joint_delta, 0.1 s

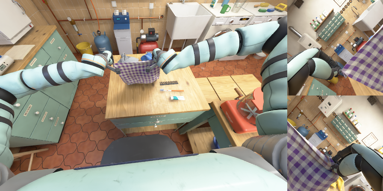R joints 98 56 -101 118 46 -80 131, 547 -116 1066, 42 2 -91, 90 4 43, 0, tips 9 41 101, 18 45 104, 2 47 106. L joints 67 54 -64 119 46 -90 107, 545 121 1069, 42 -2 -91, -91 6 -42, 0, tips 15 -42 102, 16 -46 106, 4 -37 101. Torso joints 309. Base. Head -6 54. Camera 98 -7 1424, 53 -6 -85, -10 -100 1

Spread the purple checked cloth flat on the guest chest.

R490499476531487490527500t506516492i498487494m502491495 L477513481534481512508500t501485492i500518492m500501499 T499 B500500500
